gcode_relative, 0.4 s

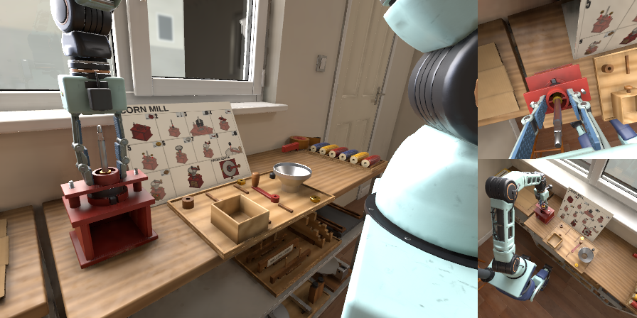R 569 65 164, 0 -1 -100, -28 -96 1, 48. Base. Camera 101 312 358, 49 -81 -32, -84 -53 5

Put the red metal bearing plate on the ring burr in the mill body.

G91 G1 X-0.9 Y-0.4 Z0.9 A0.0 B0.0 C0.0 S63.6
